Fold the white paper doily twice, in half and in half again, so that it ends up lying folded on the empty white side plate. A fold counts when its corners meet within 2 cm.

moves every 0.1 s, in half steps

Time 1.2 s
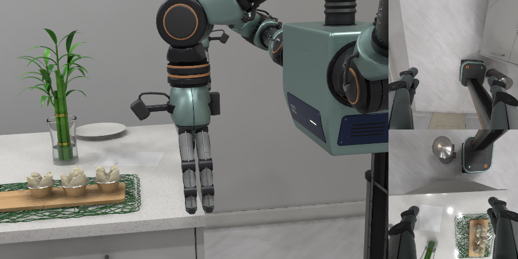C514 R502561619500600500512500401126t500425646i512574647m488574647e552532673 L498568436500600500488500599126t500575645i512426647m488426647e571478426

R503498500 L503498500
R503494500e500496500 L503494500
R503482500e497488500 L503482500e499484502
R503468500e498472499 L503468500e497470500
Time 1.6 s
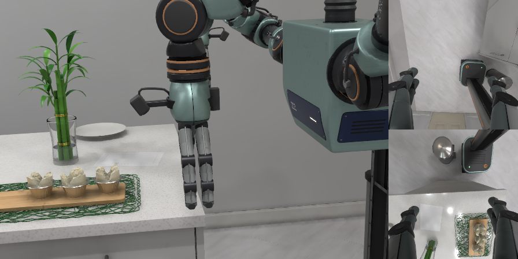C514 R502558619500600500512500401126t500425646i512574647m488574647e552530673 L498565436500600500488500599126t500575645i512426647m488426647e571476426

R503456500e508446499 L503456500e499458502
R503446500e527408499 L503446500e502452504
R503442500e532396495 L503442500e502450504
R503446500e515424497 L504448498e500452503
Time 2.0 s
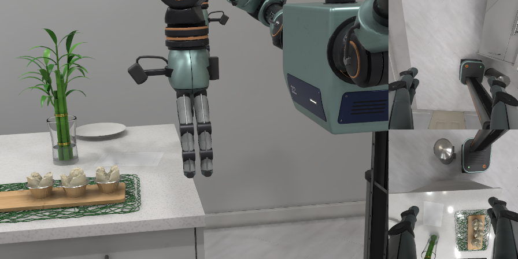C514 R503547619500600500512500401126t500425646i512574647m488574647e556513673 L498554436500600500488500599126t500575645i512426647m488426647e571466427

R504450498e510436498 L503452500e499454502
R500456500e497462500 L500456500e497456500
R500456500e492472504 L500454500e499456502
R500458500e483490505 L502458501e498458499
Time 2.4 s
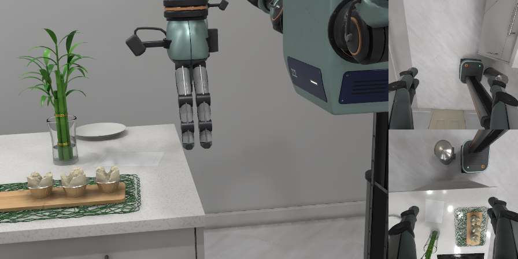C514 R502537619500600500512500401126t500425646i512574647m488574647e556503673 L498544436500600500488500599126t500575645i512426647m488426647e571456427

R503464500e466516504 L503466500e495460496
R504482498e475518503 L504482498e495478496
R503494500e493504499 L503494500
Re503498500
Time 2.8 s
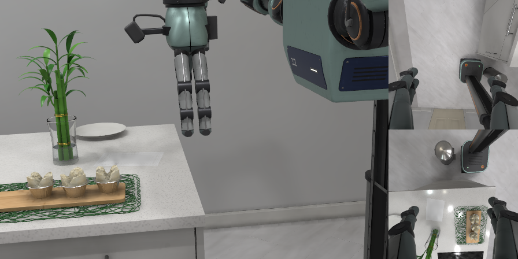C514 R502534619500600500512500401126t500425646i512574647m488574647e552505673 L498541436500600500488500599126t500575645i512426647m488426647e571451426

hold
hold
R504498501
hold
R503500500
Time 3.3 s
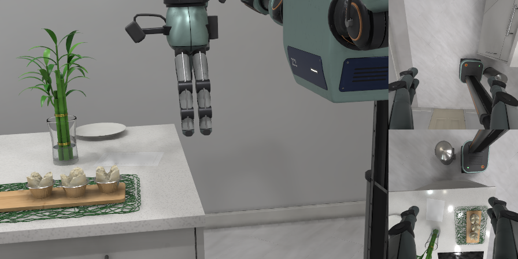C514 R502534619500600500512500401126t500425646i512574647m488574647e552505673 L498541436500600500488500599126t500575645i512426647m488426647e571451426

R503500497497496500500
R501502496497494500500e500502500
R498504496497494500500
R498504493496492499500
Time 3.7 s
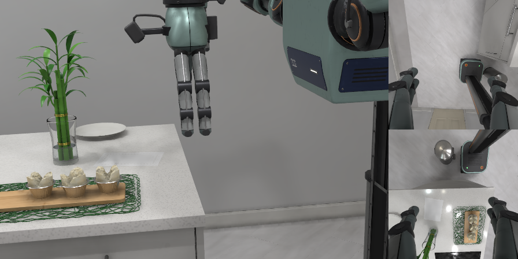C514 R502535618500600499515499401126t500425646i512574647m488574647e552505673 L498541436500600500488500599126t500575645i512426647m488426647e571451426

R498504490493488499500e496506499
R496506489493486499500e492512501
R493508487492484501500e493510499
R491510485490484500500e498506499
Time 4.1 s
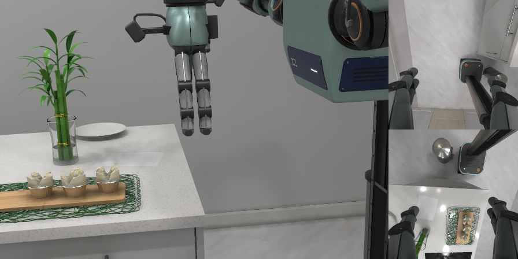C514 R500537615501600493525493403126t500425646i512574647m488574647e551506673 L498541436500600500488500599126t500575645i512426647m488426647e571451426

R493512484489482501500e493508499
R493512484489480501500e494510501
R491512482486478501500e490510500
R488514480485476503500e490510500
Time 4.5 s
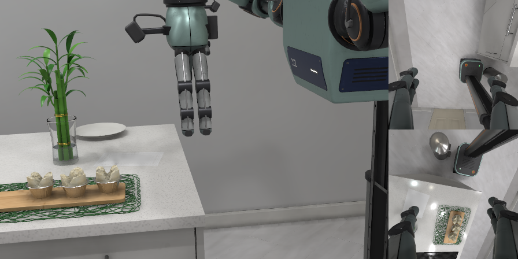C514 R498539612502599485539485409126t500425646i512574647m488574647e550508673 L498541436500600500488500599126t500575645i512426647m488426647e571451426

R488516480485474503500e493512499
R488516477483474505500e496512499
R486516476482474506500e496514499
R486516476484472507500e497516497
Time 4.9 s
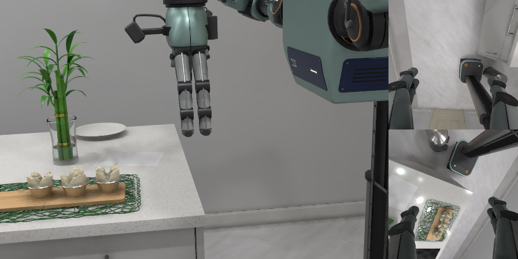C514 R494543607503596473556476421126t500425646i512574647m488574647e549511673 L498541436500600500488500599126t500575645i512426647m488426647e571451426

R486518476482472509500e494516498
R483518476481472511500e497518500
R482520475480472512500e497520500
R482520475479470514500e498520499
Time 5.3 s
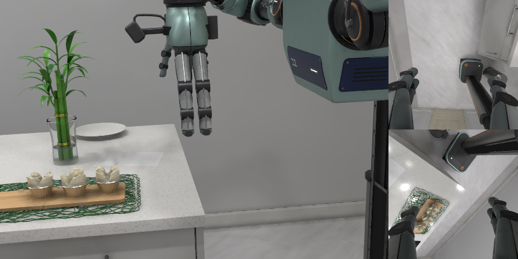C514 R490548601503592461574471439126t500425646i512574647m488574647e547515673 L498541436500600500488500599126t500575645i512426647m488426647e571451426

R480522476477472515500e497518497
R479522478478472518500e497518497
R479524478478472521500e497518497
R478526480480474522500e501524498
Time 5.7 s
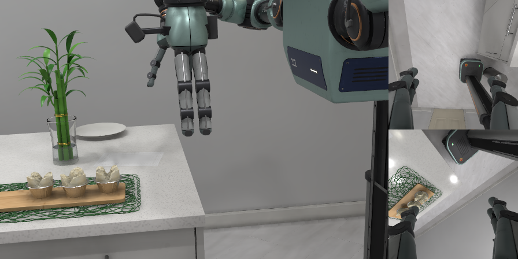C514 R485553596502585447588474461126t500425646i512574647m488574647e547519673 L498541436500600500488500599126t500575645i512426647m488426647e571451426

R477526481480476525500
R475528483480476528500
R477530484482478529500
R476532486482478532500
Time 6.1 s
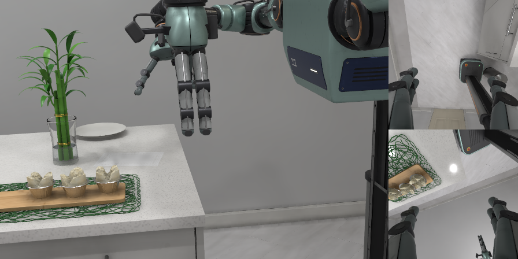C514 R480558592498577437597485479126t500425646i512574647m488574647e548523672 L498541436500600500488500599126t500575645i512426647m488426647e571451426

R475532490484480533500
R474534494485484534500
R471538497485488537500
R468542498484490539500
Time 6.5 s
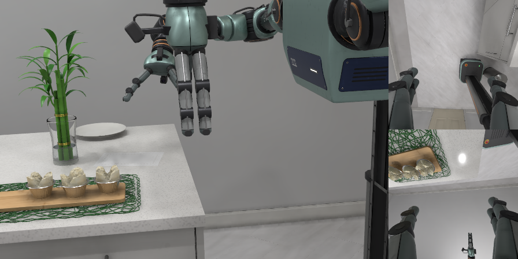C514 R473566590489568427599508493126t500425646i512574647m488574647e549528672 L498541436500600500488500599126t500575645i512426647m488426647e571451426

R460544501484500539500
R450542508481518533500
R442536518475536521500
R438526529470550509500
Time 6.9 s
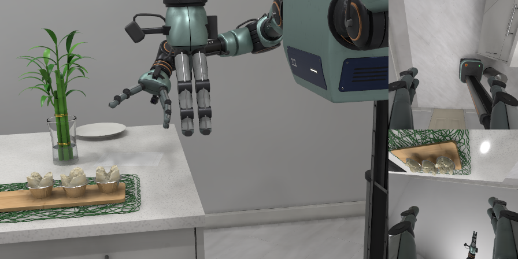C514 R463575591469552421594532485126t500425646i512574647m488574647e554537671 L498541436500600500488500599126t500575645i512426647m488426647e571451426

R439518541467558496500
R440514552463566488500
R442504556455568482500
R448490555445568476500
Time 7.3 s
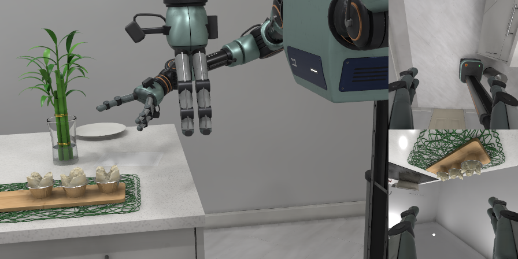C514 R447579603433533433574514434126t500425646i512574647m488574647e558539670 L498541436500600500488500599126t500575645i512426647m488426647e571451426

R454476550433568469500
R463466539426562464500
R470464530424556464500
R478470524425550465500
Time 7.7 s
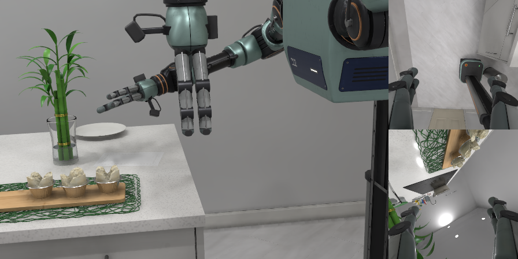C514 R438573612413522455533458415126t500425646i512574647m488574647e558539670 L498541436500600500488500599126t500575645i512426647m488426647e571451426

R486480524425548462500
R491490524431544462500
R499498520436542461500
R506506518442542461500
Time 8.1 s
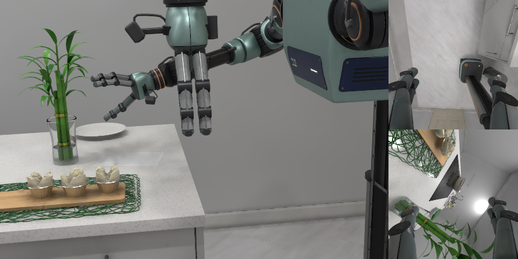C514 R435571618408529473490416446126t500425646i512574647m488574647e557537671 L498541436500600500488500599126t500575645i512426647m488426647e571451426

R514514511445540460500
R522520508449538459500
R528526507457536458500
R531530512473532457500
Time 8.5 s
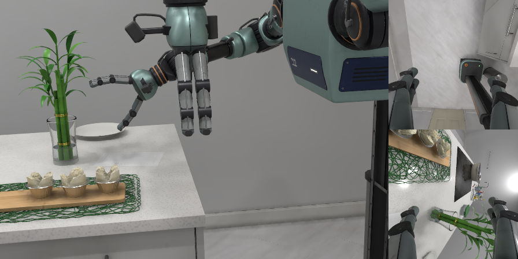C514 R438576620413548485453412488126t500425646i512574647m488574647e555535671 L498541436500600500488500599126t500575645i512426647m488426647e571451426

R533534526493524458500
R529532541517510463500
R525528549531496468500
R519520546536486475500
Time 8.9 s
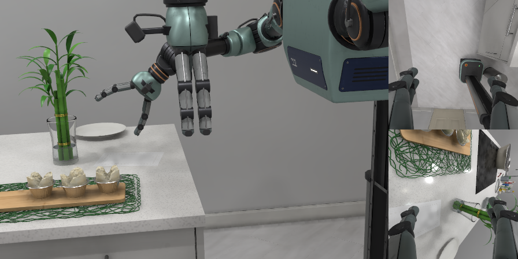C514 R444584628429570497430429489126t500425646i512574647m488574647e553534671 L498541436500600500488500599126t500575645i512426647m488426647e571451426

R516514544536482478500
R515512538533480478500
R518510535530478478500
R520510532527476476500
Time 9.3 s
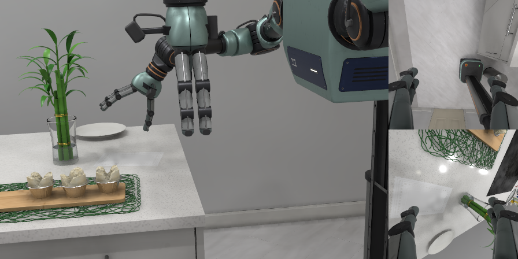C514 R447587636440580505424445466126t500425646i512574647m488574647e552537670 L498541436500600500488500599126t500575645i512426647m488426647e571451426

R521510528524474476500
R522508523520474478500
R524506522519474477500
R525504517518472478500
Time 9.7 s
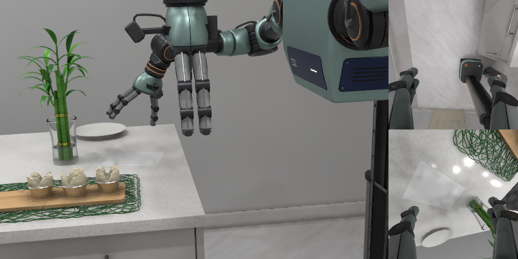C514 R452590642453588509425466444126t500425646i512574647m488574647e551538670 L498541436500600500488500599126t500575645i512426647m488426647e571451426

R524504514515470479500
R526504513512472479500
R525502510509474479500
R524500509506472479500
